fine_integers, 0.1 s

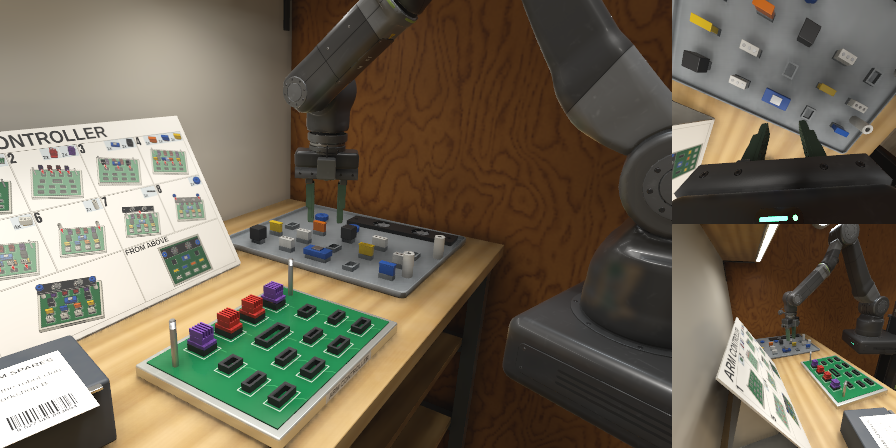R 567 104 103, 0 0 -100, -63 -77 0, 42. Base. Camera -105 638 375, 73 -61 -32, -63 -78 4
56741,10392,10261,29578,-10559,-34,4190,0,0,0

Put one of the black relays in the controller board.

58774,6682,9966,28644,-12981,74,4190,-1,8,0
